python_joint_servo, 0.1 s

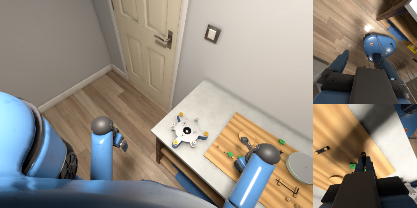R joints 19 -8 115 -1 -108 126, 365 -318 61, 0 -1 -100, -57 82 -1, 11. L joints 21 -23 137 0 -114 -21, 263 287 110, 0 0 -100, 0 -100 0, 94. Torso joints 783. Base. Camera 97 21 836, 53 17 -83, 31 -95 0
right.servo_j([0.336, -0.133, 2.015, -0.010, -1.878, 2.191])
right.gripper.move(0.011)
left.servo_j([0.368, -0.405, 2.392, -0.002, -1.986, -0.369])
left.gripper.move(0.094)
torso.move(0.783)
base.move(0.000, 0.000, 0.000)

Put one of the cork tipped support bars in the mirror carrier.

right.servo_j([0.193, -0.116, 2.072, -0.001, -1.957, 2.262])
right.gripper.move(0.000)
